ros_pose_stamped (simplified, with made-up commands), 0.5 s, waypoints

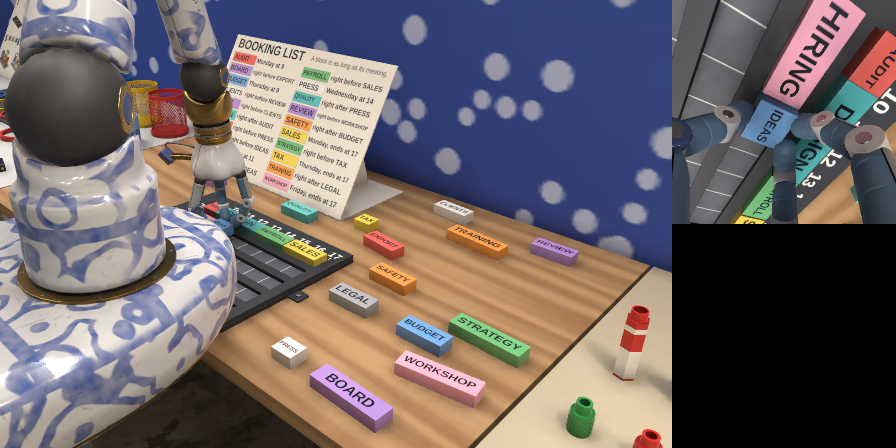R 393 225 37, 8 0 -100, 100 0 8, 25, tips 0 -34 147, 12 8 146, -12 8 146. Base. Camera -199 -583 514, 66 61 -44, 68 -73 1
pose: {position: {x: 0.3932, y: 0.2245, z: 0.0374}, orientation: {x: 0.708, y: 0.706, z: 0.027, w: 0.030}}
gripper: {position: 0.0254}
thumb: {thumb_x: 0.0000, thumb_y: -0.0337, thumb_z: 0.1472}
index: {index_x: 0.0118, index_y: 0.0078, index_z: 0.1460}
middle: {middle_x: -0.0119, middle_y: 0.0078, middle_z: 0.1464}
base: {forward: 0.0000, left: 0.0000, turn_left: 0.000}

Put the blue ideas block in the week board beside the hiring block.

pose: {position: {x: 0.3933, y: 0.2273, z: 0.0354}, orientation: {x: 0.707, y: 0.705, z: 0.034, w: 0.030}}
gripper: {position: 0.0112}
thumb: {thumb_x: 0.0000, thumb_y: -0.0246, thumb_z: 0.1445}
index: {index_x: 0.0117, index_y: 0.0034, index_z: 0.1449}
middle: {middle_x: -0.0123, middle_y: 0.0029, middle_z: 0.1456}
